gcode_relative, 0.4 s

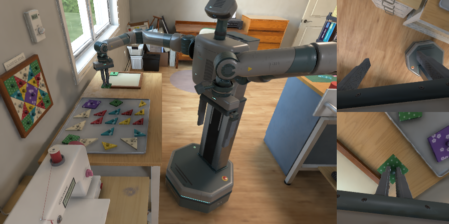R 574 -520 922, 0 0 -100, 99 16 0, 14. L 440 434 1118, 0 0 -100, 0 -100 0, 128. Base. Camera 897 840 1594, -45 -70 -56, -86 51 5

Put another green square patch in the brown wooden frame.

T1 G91 G1 X-33.9 Y-69.0 Z-11.3 A-0.3 B0.0 C-0.4 S7.4
T2 G91 G1 X0.0 Y-0.3 Z0.1
